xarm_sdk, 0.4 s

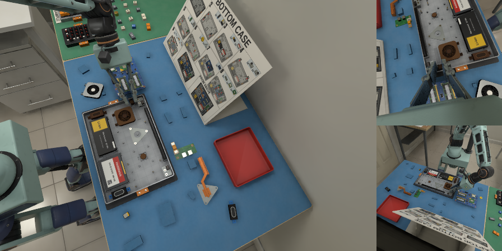R 463 93 43, -3 -53 -85, -100 8 -1, 17. Camera 451 -280 632, 24 30 -92, 89 -45 8
arm.set_servo_cartesian([462.9, 92.8, 42.9, -179.4, -32.2, -94.8])
arm.set_gripper_position(104)

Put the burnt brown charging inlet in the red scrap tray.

arm.set_servo_cartesian([463.0, 92.6, 38.8, -179.4, -32.2, -94.8])
